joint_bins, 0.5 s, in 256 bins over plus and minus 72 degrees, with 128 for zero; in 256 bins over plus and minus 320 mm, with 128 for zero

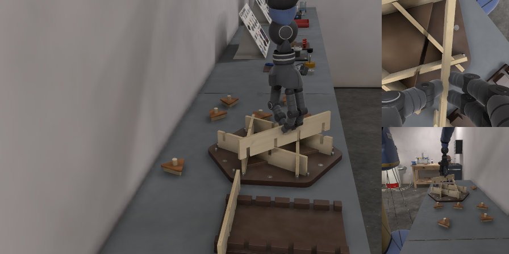R joints 96 20 -110 113 -68 0 61, 627 37 163, -3 7 -100, -50 86 8, 3, tips 0 -13 176, 15 12 177, -15 12 178. Torso joints 838. Camera 831 1173 669, 6 -91 -40, -100 -3 -7

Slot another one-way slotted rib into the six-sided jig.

126 138 126 134 129 122 141 0 128 128 128 128 128 128 128 128 128 128
